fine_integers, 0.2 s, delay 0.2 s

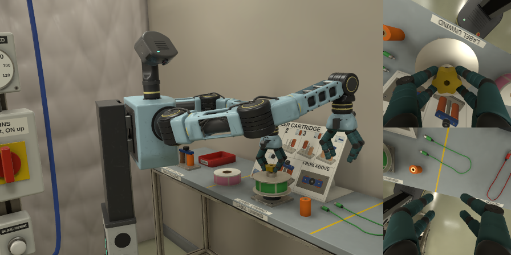R 549 -423 258, 0 1 -100, 50 -86 0, 48, tips 19 -32 131, 19 32 131, -19 33 131, -19 -32 131. L 494 -82 135, 0 0 -100, -64 77 0, 29, tips 19 22 130, 19 -24 131, -19 -24 131, -19 23 131. Base. Camera -214 -1376 583, 28 94 -18, 95 -30 -5
54901,-42280,25774,-30296,-8163,-76,4814,1895,-3231,13075,1857,3203,13076,-1857,3263,13095,-1857,-3230,13122,49398,-8231,13522,-10696,29517,64,2927,1946,2190,13036,1857,-2358,13083,-1857,-2399,13091,-1857,2309,13102,0,0,0

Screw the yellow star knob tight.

54872,-42263,25792,-30293,-8164,-81,4857,1895,-3250,13077,1857,3242,13062,-1857,3274,13115,-1857,-3302,13101,49405,-8213,13753,-11509,29228,96,3186,1924,2436,13063,1857,-2570,13087,-1857,-2619,13099,-1857,2536,13109,4,-4,-2
